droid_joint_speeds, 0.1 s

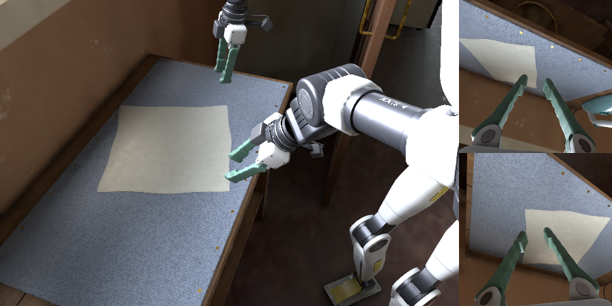R joints -20 103 8 120 -49 -14 130, 382 -545 151, 17 -4 -98, 15 99 -1, 38. L joints 102 -11 -111 85 -43 -32 144, 504 -216 152, 40 -44 -81, 57 80 -15, 37. Torso joints 523. Camera 747 264 780, -29 -61 -74, -90 43 0

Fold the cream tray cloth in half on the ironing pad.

[-0.36, -0.10, 0.03, -0.16, 0.41, -0.19, -0.18, 0.81, -0.41, -0.04, -0.32, -0.21, 1.06, -0.43, -1.12, 0.82, 0.007]
